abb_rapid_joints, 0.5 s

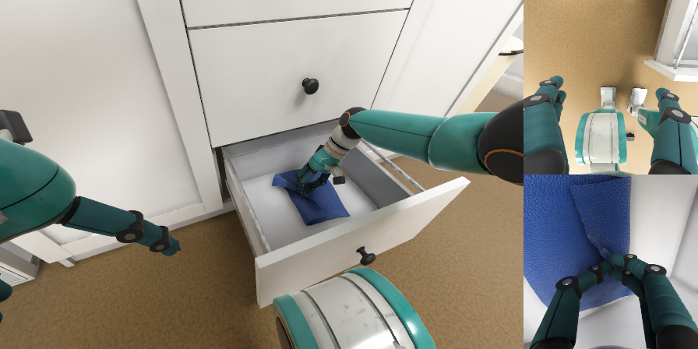R joints 51 29 4 57 50 -65 -99, 503 -304 135, 9 37 -92, 7 92 38, 0, tips 0 -7 144, 12 7 145, -12 4 144. L joints 70 42 -58 144 -135 115 7, 298 95 415, 0 0 -100, -1 -100 0, 126, tips 0 75 145, 12 -74 147, -12 -74 147. Torso joints 108. Camera 164 -30 626, 65 -26 -72, -37 -93 0
T_ROB_R: MoveAbsJ [50.8,29.1,4.2,57.4,50.3,-65.4,-99.1], vmax, fine, tool0;
T_ROB_R: g_MoveTo 0.0;
T_ROB_R: Set_thumb [0.0,-6.8,144.2];
T_ROB_R: Set_index [11.5,6.8,144.7];
T_ROB_R: Set_middle [-11.5,3.9,143.6];
T_ROB_L: MoveAbsJ [69.8,42.3,-57.9,143.6,-135.0,114.7,7.1], vmax, fine, tool0;
T_ROB_L: g_MoveTo 126.1;
T_ROB_L: Set_thumb [0.0,75.1,145.4];
T_ROB_L: Set_index [11.5,-74.0,146.5];
T_ROB_L: Set_middle [-11.5,-74.0,146.6];
Set_torso [107.8];

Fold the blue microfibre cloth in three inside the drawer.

T_ROB_R: MoveAbsJ [50.1,28.5,2.3,61.4,46.0,-65.8,-93.8], vmax, fine, tool0;
T_ROB_R: Set_thumb [0.0,-3.8,143.0];
T_ROB_R: Set_index [11.5,2.3,142.9];
T_ROB_R: Set_middle [-11.5,2.9,143.1];
